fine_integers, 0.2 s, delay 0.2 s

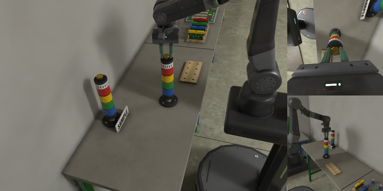R 467 -12 292, 0 0 -100, 98 19 0, 27. Base. Camera 200 855 911, 31 -66 -69, -94 -33 -10
46676,-1212,29215,-19975,-24228,-39,2747,0,0,0

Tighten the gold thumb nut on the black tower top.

46674,-1246,29173,-28106,-14021,-36,48,9,11,-2
